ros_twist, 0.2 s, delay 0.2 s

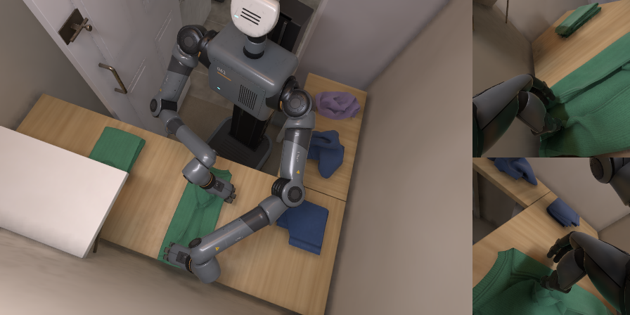R 412 147 857, 1 -3 -100, -23 97 -3, 41, tips 17 18 124, 26 76 125, 6 76 125, -15 76 121. L 689 155 839, 1 -4 -100, -32 95 -5, 40, tips 16 -19 124, 26 -75 125, 6 -75 124, -15 -75 121. Base. Camera 607 248 1887, -32 -12 -94, -56 82 8

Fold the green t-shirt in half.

right_twist: {linear: {x: -0.001, y: 0.009, z: 0.009}, angular: {x: 0.02, y: 0.01, z: 0.00}}
right_gripper: {position: 0.050}
right_thumb: {thumb_x: 0.000, thumb_y: 0.000, thumb_z: 0.000}
right_index: {index_x: 0.000, index_y: 0.000, index_z: 0.000}
right_middle: {middle_x: 0.000, middle_y: 0.000, middle_z: 0.000}
right_ring: {ring_x: 0.000, ring_y: 0.000, ring_z: 0.000}
left_twist: {linear: {x: -0.004, y: 0.008, z: 0.004}, angular: {x: 0.03, y: 0.01, z: 0.00}}
left_gripper: {position: 0.040}
left_thumb: {thumb_x: 0.000, thumb_y: 0.000, thumb_z: 0.000}
left_index: {index_x: 0.000, index_y: 0.000, index_z: 0.000}
left_middle: {middle_x: 0.000, middle_y: 0.000, middle_z: 0.000}
left_ring: {ring_x: 0.000, ring_y: 0.000, ring_z: 0.000}
cmd_vel: {linear: {x: 0.000, y: 0.000}, angular: {z: 0.00}}
